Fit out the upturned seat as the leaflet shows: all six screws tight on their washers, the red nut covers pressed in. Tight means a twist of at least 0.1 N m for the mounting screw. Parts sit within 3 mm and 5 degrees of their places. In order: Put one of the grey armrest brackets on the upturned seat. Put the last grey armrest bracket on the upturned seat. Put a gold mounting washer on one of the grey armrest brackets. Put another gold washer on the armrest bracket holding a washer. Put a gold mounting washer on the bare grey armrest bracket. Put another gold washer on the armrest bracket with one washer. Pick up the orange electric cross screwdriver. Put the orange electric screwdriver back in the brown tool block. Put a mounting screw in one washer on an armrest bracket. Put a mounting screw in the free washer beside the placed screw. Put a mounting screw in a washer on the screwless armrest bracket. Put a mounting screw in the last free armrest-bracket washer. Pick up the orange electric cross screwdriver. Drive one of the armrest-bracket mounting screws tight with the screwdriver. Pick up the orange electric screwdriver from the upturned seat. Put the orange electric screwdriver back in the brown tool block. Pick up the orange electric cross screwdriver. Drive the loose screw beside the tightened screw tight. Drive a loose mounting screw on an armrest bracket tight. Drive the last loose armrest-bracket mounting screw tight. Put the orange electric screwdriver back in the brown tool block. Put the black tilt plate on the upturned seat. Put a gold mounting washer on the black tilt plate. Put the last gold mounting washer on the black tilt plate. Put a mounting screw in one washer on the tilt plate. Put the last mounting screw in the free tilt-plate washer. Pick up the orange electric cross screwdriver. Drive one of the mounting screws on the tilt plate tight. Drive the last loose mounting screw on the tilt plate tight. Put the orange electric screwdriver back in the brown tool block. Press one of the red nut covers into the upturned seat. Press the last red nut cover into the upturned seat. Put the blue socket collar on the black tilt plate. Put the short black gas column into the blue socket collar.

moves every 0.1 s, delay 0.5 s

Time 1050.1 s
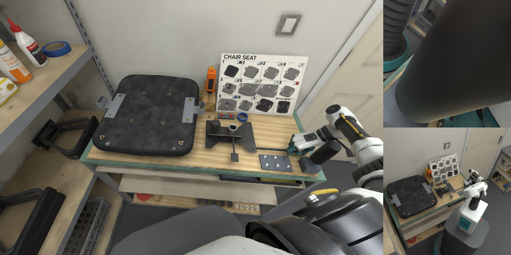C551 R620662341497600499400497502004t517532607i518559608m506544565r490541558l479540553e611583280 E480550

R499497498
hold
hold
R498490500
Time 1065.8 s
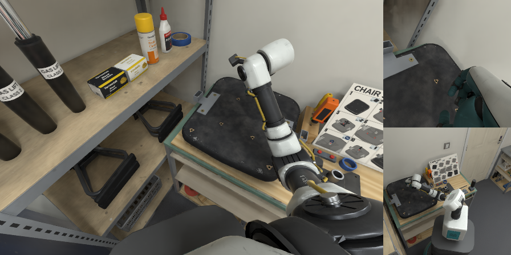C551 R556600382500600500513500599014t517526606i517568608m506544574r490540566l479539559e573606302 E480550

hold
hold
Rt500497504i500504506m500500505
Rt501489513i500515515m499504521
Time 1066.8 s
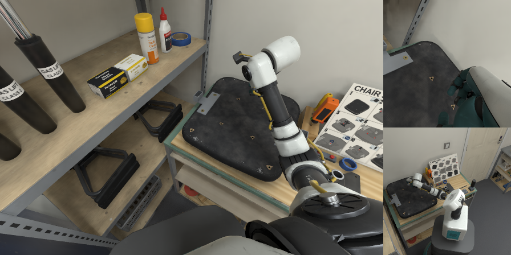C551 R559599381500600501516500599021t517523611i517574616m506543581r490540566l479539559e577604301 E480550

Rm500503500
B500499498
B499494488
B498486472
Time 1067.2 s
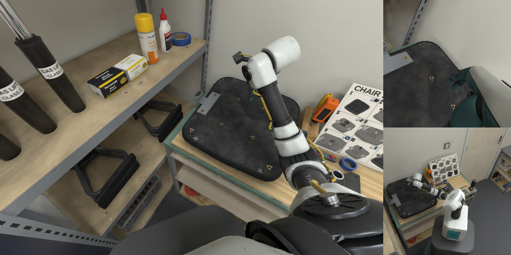C551 R559599381500600501516500599095t517492624i522604624m506600626r490540566l479539559e577604301 E480550

B496477456
B494471444
B493469440
B494471443
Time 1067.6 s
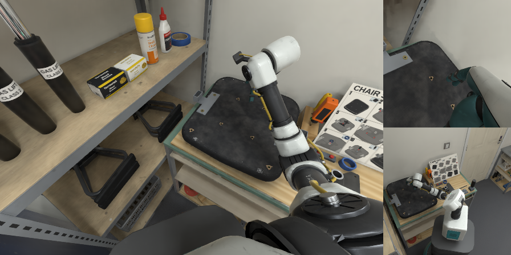C551 R559599381500600501517499599096t515488623i524605624m506606625r490540566l479539559e577604301 E480550

B496476452
B497484467
hold
hold
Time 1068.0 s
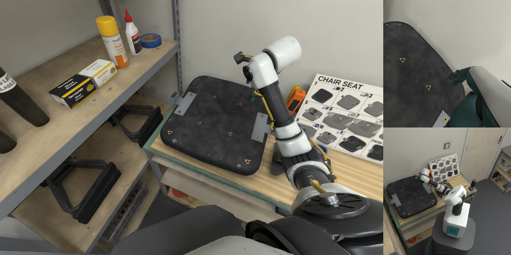C551 R566603380500600500519500598096t515488623i524605624m506606625r490540566l479539559e580607301 E480550

hold
hold
hold
hold
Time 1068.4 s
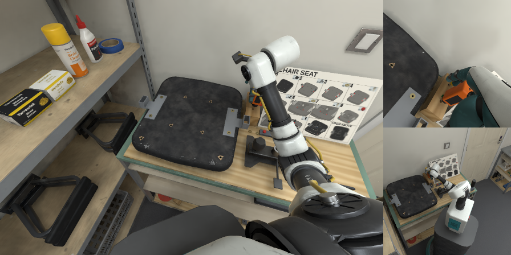C551 R558603379499600501517500598096t515488623i524605624m506606625r490540566l479539559e574608300 E480550

hold
hold
hold
hold
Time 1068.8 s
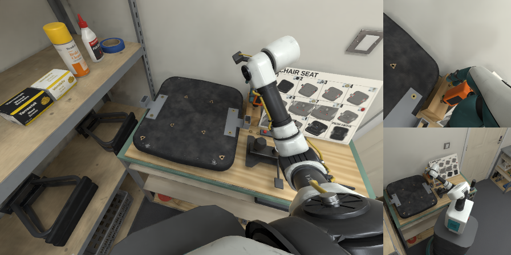C551 R561602376500600501517499599096t515488623i524605624m506606625r490540566l479539559e579607296 E480550

hold
R506498504500501500500t500505501i500493501m500494500
R513497510500502500500t500511501i500485501m500488500
R522496517500504500500t500513501i500486501m500488500
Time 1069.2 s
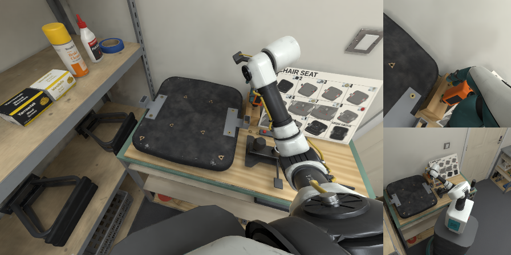C551 R557599379500600500517500599096t515488623i524605624m506606625r490540566l479539559e575604299 E480550

R528497522500504500500t500513500i500490500m500488500
R532498526501505500500t500505500m500495500
R533499527501505500500t500505500m500495500
R528500525t500505500i500499500m500498500
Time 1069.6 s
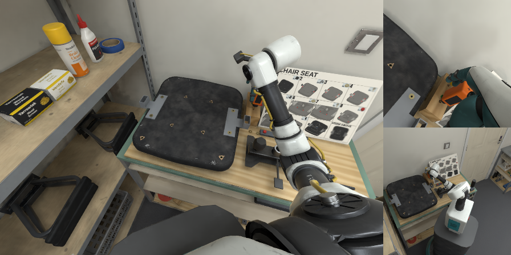C551 R562602377500600500518500598096t515491624i524601625m506603625r490540566l479539559e579606296 E480550

R522503521501502499500t500509500i500497500m500497500r500500497l500500498
R516504516t500502500i500499500r500501500l501500500
R510504511t500498500i500501500r500500501l500500501
R505501505
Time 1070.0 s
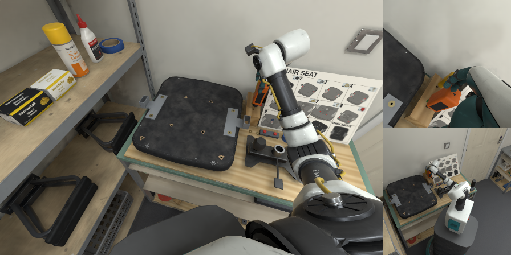C551 R571599390499600500523500597070t515504624i524588626m506591625r490540566l479539559e580599302 E480550

R501500501500500500500t500497500i500501500
hold
hold
hold
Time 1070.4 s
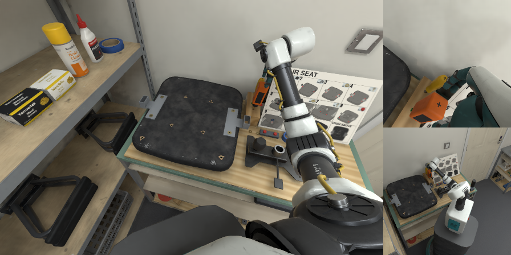C551 R580601398500600500526500597062t515510624i524586626m506588625r490540565l479539559e578595306 E480550

R499499498
R499501498
R499503498
R499503498
R498503498
R498503497
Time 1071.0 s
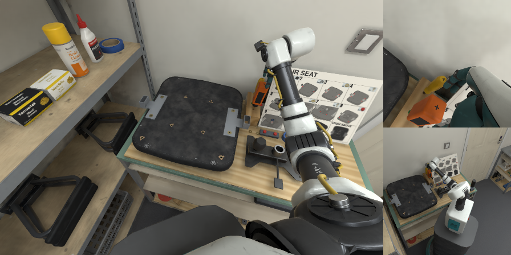C551 R581602399500600500526500597066t515506624i524588626m506588625r490540566l479539560e578595307 E480550

R498504497
R499504498
R499504499501500500500
R499504499
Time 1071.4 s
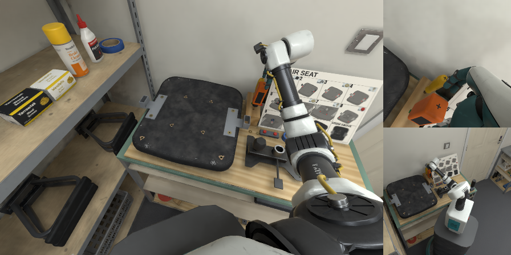C551 R581603399500600500526500597066t515506624i524588626m506588625r490540566l479539560e578595306 E480550

R499504498
R499504498
R499504498
R499504499
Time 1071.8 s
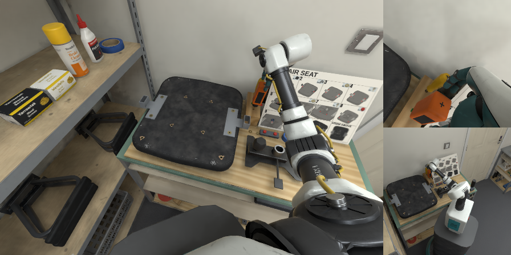C551 R580606399500600500526500597066t515506624i524588626m506588625r490540566l479539560e578597305 E480550

R499504499
R500504499
R500504498
R500504498
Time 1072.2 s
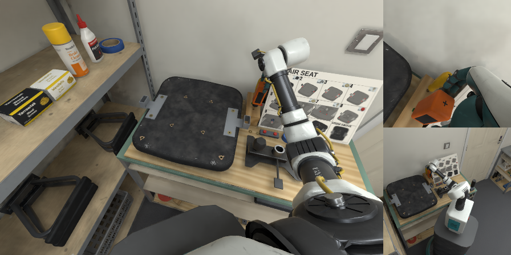C551 R580608399500600501526499597066t515506624i524588626m506588625r490540566l479539560e579598303 E480550

R499504498
R499504499
R499504499
R499504499
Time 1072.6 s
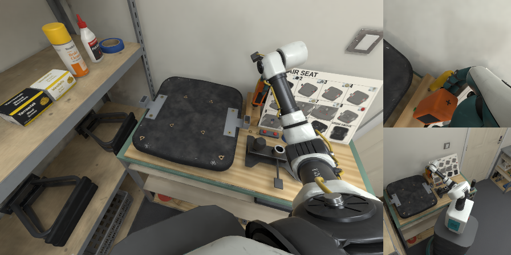C551 R580611399500600501526499597066t515506624i524588626m506588625r490540566l479539560e579599302 E480550

R499504499
R499504499
R500504499
R500505499
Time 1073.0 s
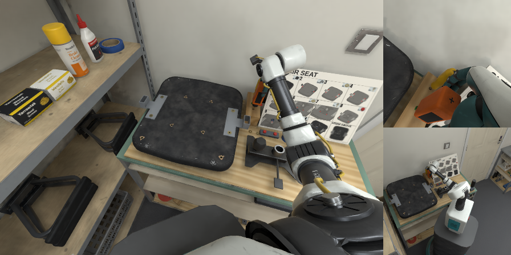C551 R580613398500600501526499597066t515506624i524588626m506588625r490540566l479539560e579599302 E480550

R499505499
R499504498
R499503498
R499503498
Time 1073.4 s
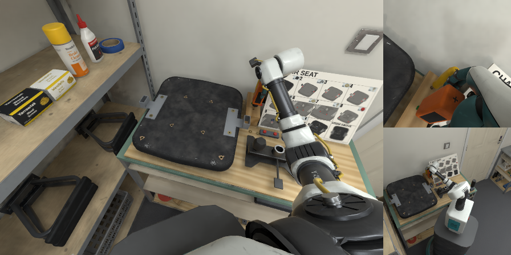C551 R580616399500600501526499597066t515506624i524588626m506588625r490540566l479539560e579600301 E480550

hold
hold
hold
Rt500505500i500496500m500495500
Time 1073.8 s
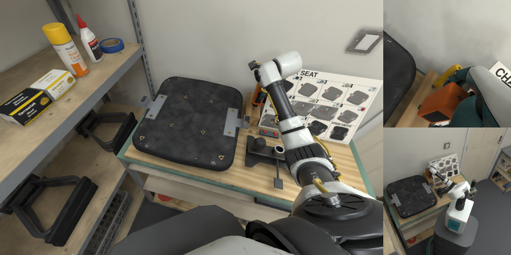C551 R580618399500600501526499597066t515506624i524588626m506588625r490540566l479539560e579601300 E480550

hold
Rt500505500i500496500m500495500
Rt500505500i500495500m500495500
Rt500504500i500495500m500495500
Rt500504500i500495500m500495500
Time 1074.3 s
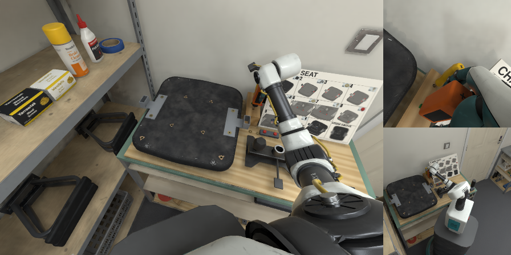C551 R580620399500600501526499597066t515506624i524588626m506588625r490540566l479539560e579602300 E480550

Rt500504500i500495500m500495500
Rt500504500i500495500m500495500
Rt500504500i500495500m500495500
Rt500504500i500494500m500495500
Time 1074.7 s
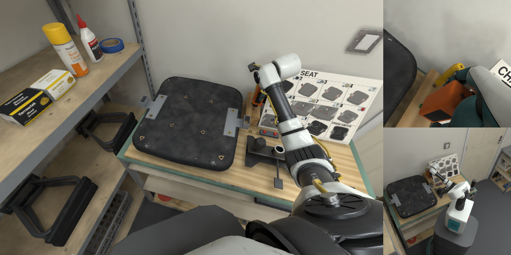C551 R580620399500600501526499597055t515512624i524583626m506582625r490540566l479539560e579602300 E480550

Rt500504500i500494500m501500500
Rt500501500i500499500m500499500
Rt501514497i499494498m500493497r500501498l500500498
Rt502527493i498488497m499487496r500500497
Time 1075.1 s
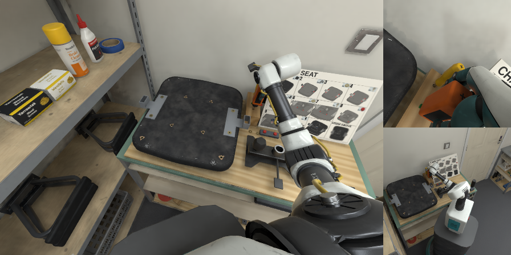C551 R580620399500600501526499597044t515517624i524576626m506575625r490540566l479539560e579602300 E480550

Rt503534489i498483495m500484494l501500497
Rr500500497l501501497
Rt503533489i498482495m500483494r500500497
Rr500500497l501500498
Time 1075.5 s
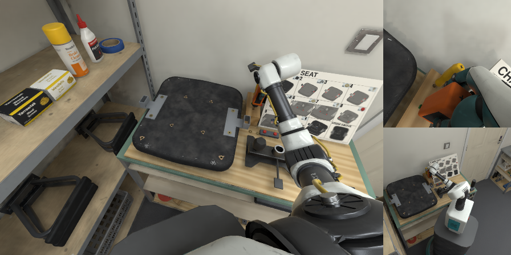C551 R580620399500600501526499597040t515518625i524573626m506573626r490540566l479539560e579602300 E480550

Rr500500497l500500498
hold
Rr500501497l500500498
hold
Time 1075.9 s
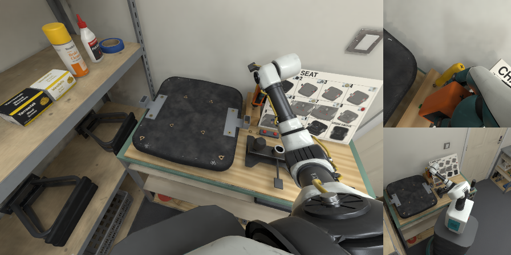C551 R580620398500600501526499597036t515521624i524572625m507572625r490540562l479540556e579602299 E480550

R499495499r500501498l500501498
R499492499
R499490499
R499490499r499501499l500501499
R499490499
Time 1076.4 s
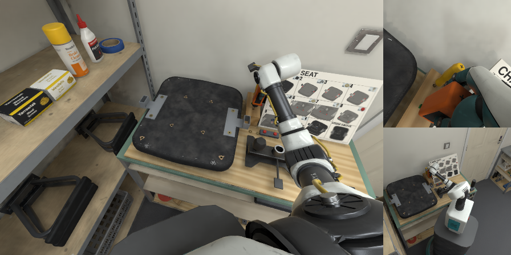C551 R580620398500600501526499597036t515521624i524572625m507572625r490541558l479540553e579602299 E480550

R499489499
R500489498r500502499
R500490498
R500491499
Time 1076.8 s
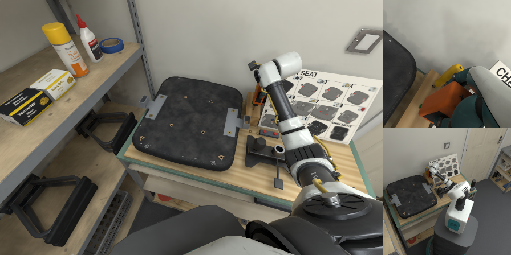C551 R580618398500600501526499597036t515521624i524572625m507572625r490541557l478541552e578601300 E480550

R499491499
R499491499
R499490499
R500490498
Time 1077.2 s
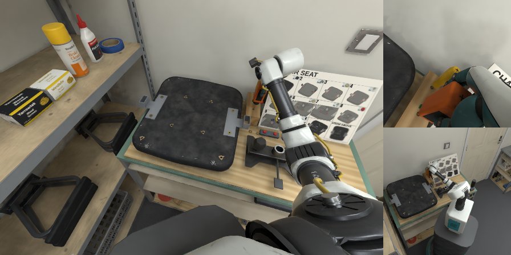C551 R580615398500600501526499597036t515521624i524572625m507572625r490543556l478542551e579600301 E480550

R500490498
R500491498
R499491499
R499491499
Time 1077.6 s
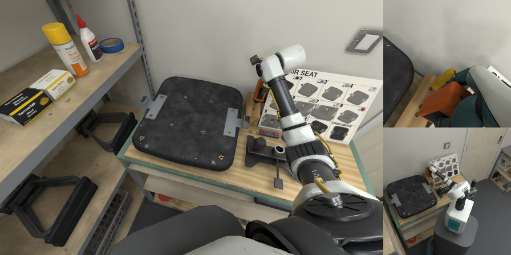C551 R580613399500600501526499597036t515521624i524572625m507572625r490543556l478542551e579599302 E480550

R499491498
R499491498
R499490498
R499490499
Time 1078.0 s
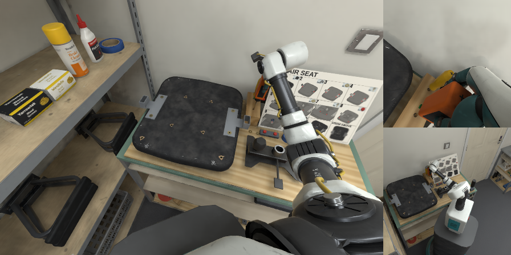C551 R580610398500600501526499597036t515521624i524572625m507572625r490543556l478542551e579598302 E480550

R499491499
R499491498
R499491498
R499490499
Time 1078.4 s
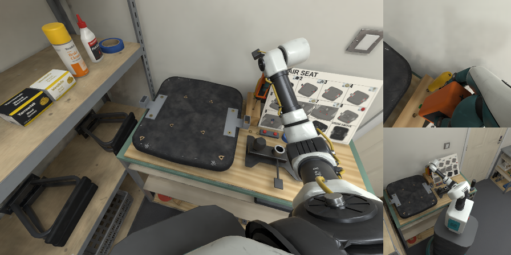C551 R580608398500600501526499597036t515521624i524572625m507572625r490543556l478542551e579597303 E480550

R499491499
R499491499
R499491498
R499491498
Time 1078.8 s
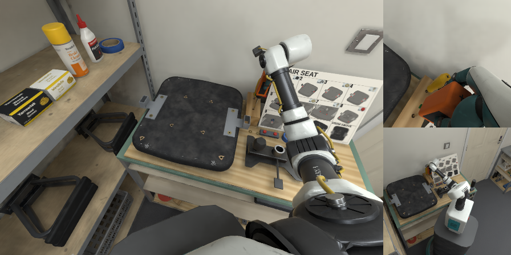C551 R580605398500600501526499597036t515521624i524572625m507572625r490543556l478542551e579597304 E480550

R499491499
hold
hold
hold
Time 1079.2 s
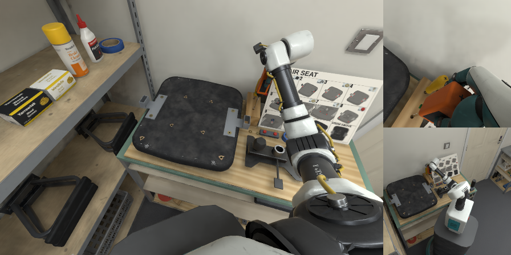C551 R580603399500600501526499597036t515521624i523572625m507572625r490543556l478542551e578596305 E480550

hold
hold
R498489496500499500500
R497481493500497500500
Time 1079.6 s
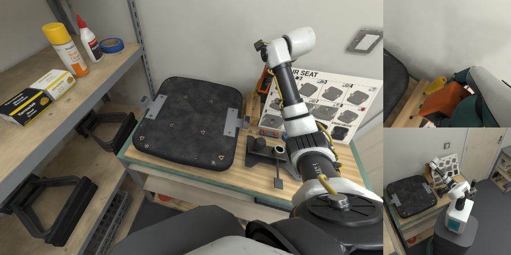C551 R580601399500600501526499597036t515521624i523572625m507572625r490543556l478542551e578595306 E480550

R495471489500494500500
R493469486500491500500
R491472485500487500500
R490480486499484500500
R489487488499483500500
R488490489500483500500
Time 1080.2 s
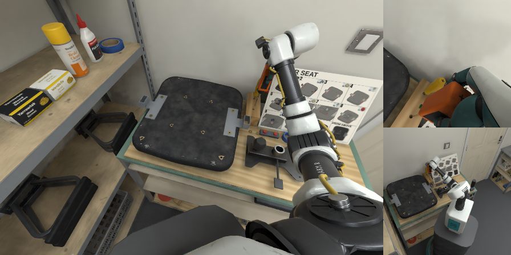C551 R579597397500600501523499597036t515521624i523572625m507572625r490543556l478542551e579594306 E480550

R488492489500483500500
R488493488500483500500
R488494488500483501500
R489495489500483501500
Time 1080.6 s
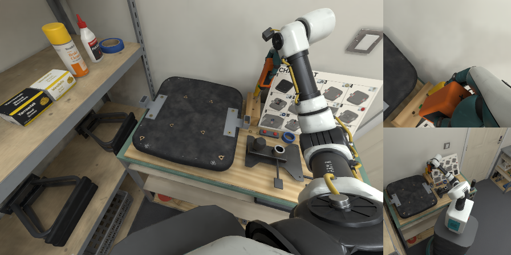C551 R576588392500600500504500600036t515521624i523572625m507572625r490543556l478542551e585589305 E480550

R489495489500483500500
R489495489500483500500
R489496489500484500500
R489496490500484501500
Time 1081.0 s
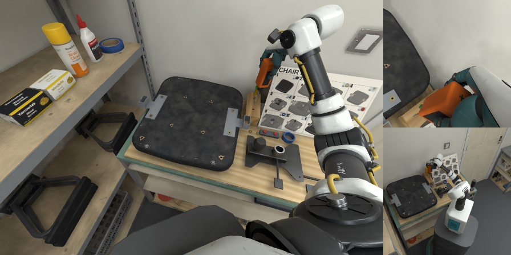C551 R571586388500600500480500598036t515521624i523572625m507572625r490543556l478542551e591585302 E480550

R488497490500483501500
R488497490500483500500
R488497491500483500500
R488496491500483500500
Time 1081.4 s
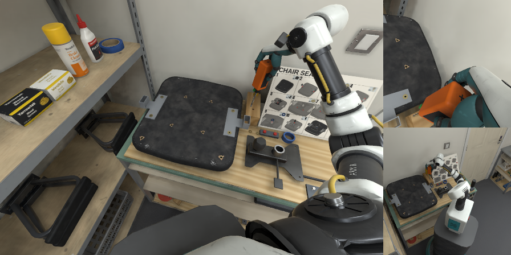C551 R567585384500600500457500590036t515521624i523572625m507572625r490543556l478542551e597581299 E480550

R488496490500483500500
R488496490500484500500
R489497490500485500500
R490497492499488500500
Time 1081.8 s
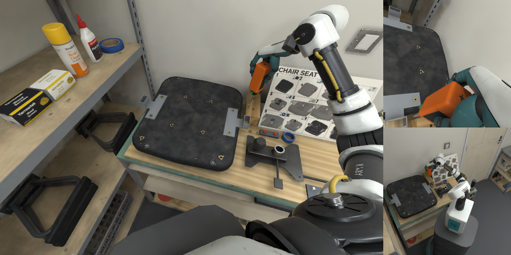C551 R562585381500600500437500578036t515521624i523572625m507572625r490543556l478542551e599578297 E480550

R493497494499491500500
R495497495500493501500
R497497497
R499497498500499500500
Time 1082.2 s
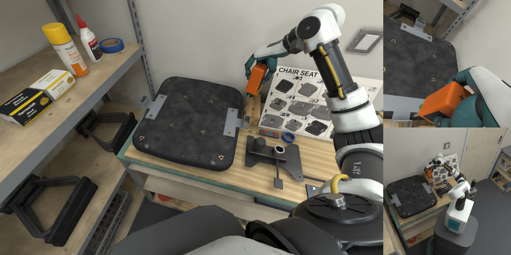C551 R557585377500600500421500561036t515521624i523572625m507572625r490543556l478542551e598578299 E480550

hold
hold
hold
B500500497
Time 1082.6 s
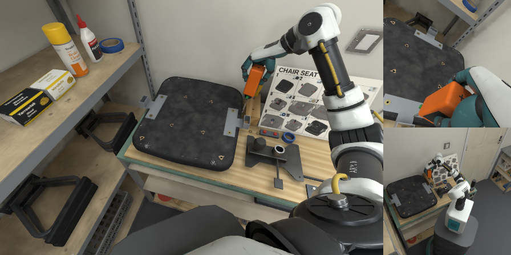C551 R555585375500600500414500550036t515521624i523572625m507572625r490543556l478542551e596579300 E480550

B498501488
R499497498 B496503474
B495504461
Rt502533489i499483496m498483495 B493505450
B492507440
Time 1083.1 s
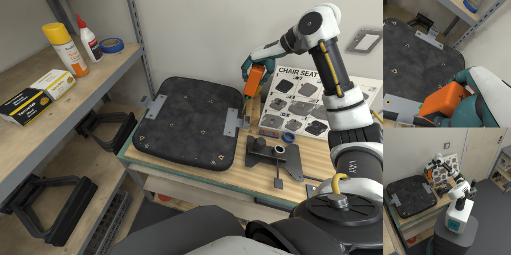C551 R555585375500600500414500550036t515521624i523572625m507572625r490543556l478542551e596579301 E480550

B491508433
B491508427
B490508425
B490508426
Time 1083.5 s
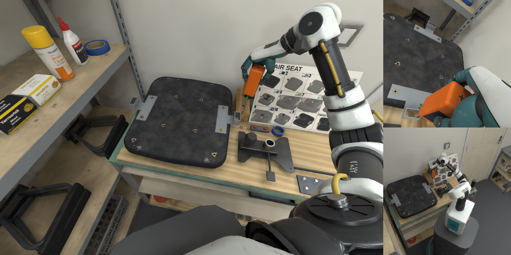C551 R561587370500600500415500552036t515521624i523572625m507572625r490543556l478542551e600581297 E480550

B491508429
B492507435
B492506442
B493505453
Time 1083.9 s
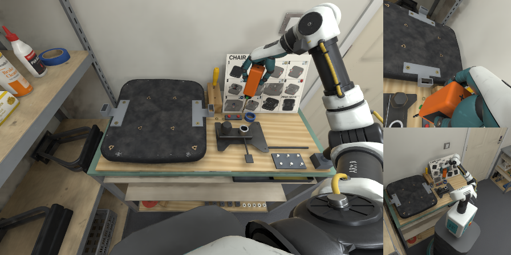C551 R561587372500600500415500553036t515521624i524572625m505572626r490543556l478542551e598582300 E480550

B495504464
B497503478
B499501491
hold
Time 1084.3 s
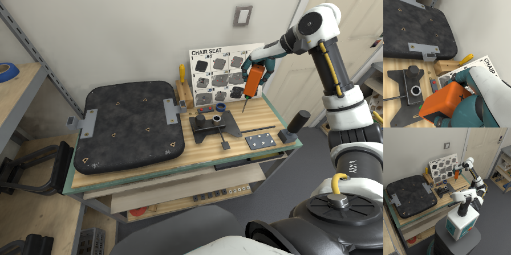C551 R558584377500600500414500552036t515521624i524572625m505572626r490543556l478542551e597579305 E480550

hold
hold
hold
hold
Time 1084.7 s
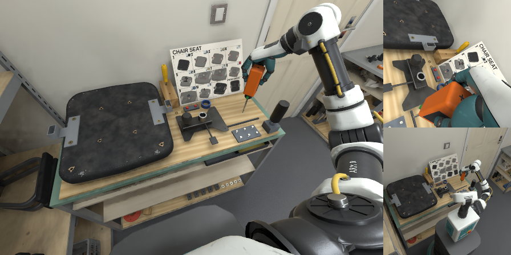C551 R558587374500600500414500551036t515521624i524572625m505572626r490543556l478542551e599581300 E480550

R499502498
R500509499
R500517499
R500523498
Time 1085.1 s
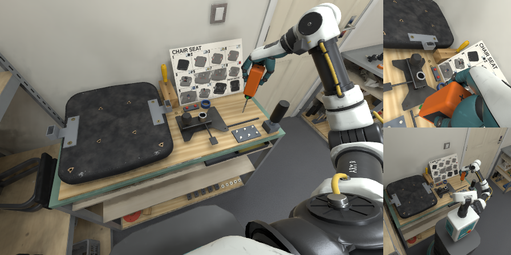C551 R556585379500600499414500550036t515521624i524572625m505572626r490543556l478542551e597579304 E480550

R500527498
R500527497
R500527497
R499526497
